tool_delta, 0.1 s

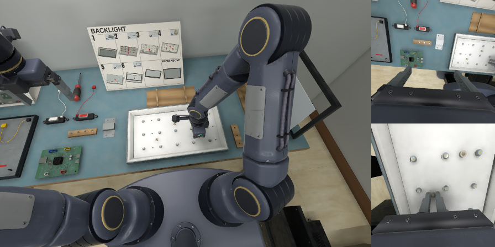R 48 708 325, 0 100 -1, -14 1 99, 13. L -396 402 296, 0 100 0, 99 0 15, 110. Base. Head -8 62. Camera 736, 0 88 47, 100 0 0

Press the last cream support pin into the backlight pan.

R500500497500500500499 L500500500 B500500500
